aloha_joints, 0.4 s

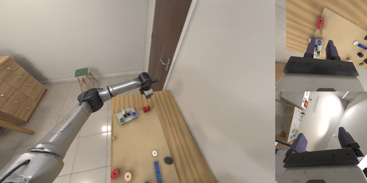R joints 139 6 9 103 143 -54 102, -157 -241 988, -85 49 -20, -41 -35 84, 94. L joints 67 26 -68 74 -113 85 1, 643 146 265, 12 -12 -99, -68 -74 0, 34. Torso joints 489. Base. Head 25 51. Camera 229 32 832, 57 27 -78, 43 -90 0
[1.171, 0.448, -1.193, 1.297, -1.969, 1.484, 0.021, 0.36, 2.423, 0.113, 0.153, 1.791, 2.502, -0.937, 1.784, 1.00, 0.489, 0.000, 0.000, 0.000, 0.441, 0.891]

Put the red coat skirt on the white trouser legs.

[1.187, 0.390, -1.209, 1.208, -1.971, 1.490, -0.011, 0.36, 2.423, 0.113, 0.153, 1.791, 2.502, -0.936, 1.784, 1.00, 0.489, 0.000, 0.000, 0.000, 0.441, 0.891]
